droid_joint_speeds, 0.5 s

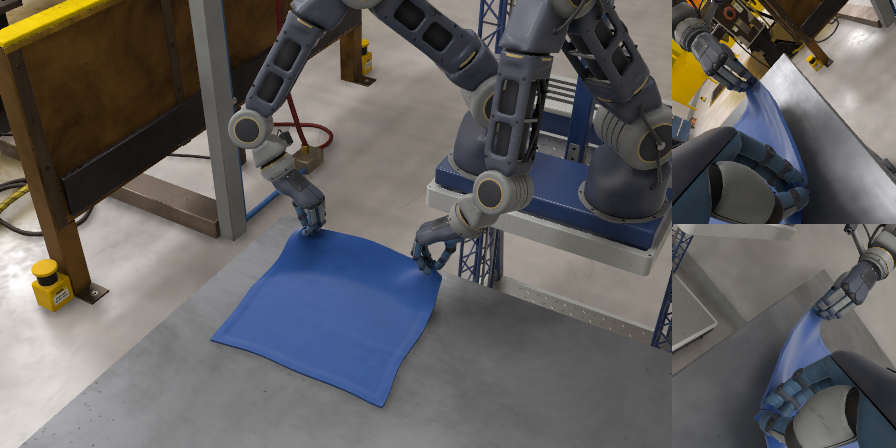R joints 51 41 10 106 23 62 -148, 530 -352 866, 0 1 -100, 1 100 1, 3, tips 13 34 103, 17 49 105, 4 49 105, -10 45 102. L joints -41 30 -21 135 99 41 -149, 513 -97 865, -1 0 -100, -18 98 0, 2, tips 13 -34 103, 17 -48 105, 4 -49 104, -10 -45 102. Torso joints 510. Camera 1534 368 1779, -67 -44 -60, -53 85 -2

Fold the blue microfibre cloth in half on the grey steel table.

[-0.24, -0.04, -0.05, -0.36, 0.18, 0.13, 0.75, 1.00, 0.000, 0.000, 0.000, 0.000, 0.000, 0.000, 0.000, 0.000, 0.000, 0.000, 0.000, 0.000, 0.01, -0.07, -0.18, -0.41, -0.56, -0.06, 1.14, 1.00, 0.000, 0.000, 0.000, 0.000, 0.000, 0.000, 0.000, 0.000, 0.000, 0.000, 0.000, 0.000, -0.002]
